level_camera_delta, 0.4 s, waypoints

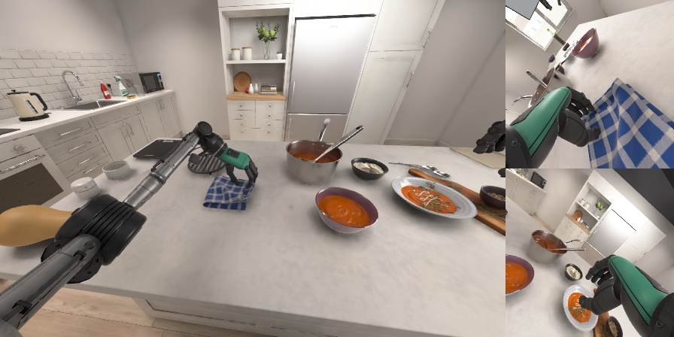R 438 153 266, -3 91 42, -4 -42 91, 35, tips 15 22 125, 21 72 126, 4 73 125, -12 73 122, -28 74 109. L -40 368 488, 15 98 10, -97 12 22, 33, tips 15 -23 124, 21 -71 125, 4 -71 125, -12 -71 122, -28 -73 109. Camera 403, -1 53 85, 100 2 0

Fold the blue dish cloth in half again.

R500500500500500500499t500500500i500500500m500500500r500500500l500500500 L500503500500500500499t500500500i500500500m500500500r500500500l500500500
